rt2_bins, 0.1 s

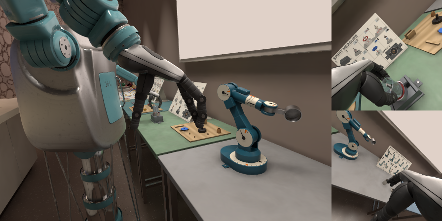R 346 -434 1163, 0 0 -100, 100 0 0, 96, tips 15 -12 123, 21 106 124, 4 106 125. L 236 643 963, 0 0 -100, -94 -34 0, 40, tips 15 -19 124, 21 -74 125, 4 -75 126. Base. Camera 359 -775 1264, -3 97 -23, 100 2 -7

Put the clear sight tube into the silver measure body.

0 128 128 128 128 128 128 0 128 128 128 128 128 128 128 128 128 128 128 127 128 128 128 187 128 128 128 128 128 128 128 128 128 128 128 128
